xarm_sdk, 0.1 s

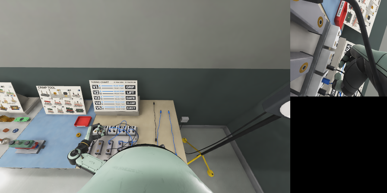R 452 343 101, 58 -71 -40, 77 64 -1, 9, tips 22 36 129, 23 77 130, 8 52 89, -13 48 80. Base. Head 0 49. Camera 108 0 903, 66 0 -75, 0 -100 0
arm.set_servo_cartesian([451.8, 342.5, 101.0, -179.3, 66.2, 130.2])
arm.set_gripper_position(68)
arm.move_thumb(22.2, 36.3, 128.6)
arm.move_index(23.4, 76.7, 130.4)
arm.move_middle(8.1, 52.4, 89.3)
arm.move_ring(-13.5, 48.0, 80.0)
base.move(0.0, 0.0, 0.0)
head.move(0.1, 48.8)

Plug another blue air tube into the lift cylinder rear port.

arm.set_servo_cartesian([447.8, 348.6, 102.9, -179.3, 66.2, 130.2])
arm.set_gripper_position(66)
arm.move_thumb(22.3, 35.9, 128.8)
arm.move_index(23.4, 76.7, 130.1)
arm.move_middle(8.1, 52.8, 88.9)
arm.move_ring(-13.5, 48.0, 80.1)
base.move(0.1, 0.0, 0.0)
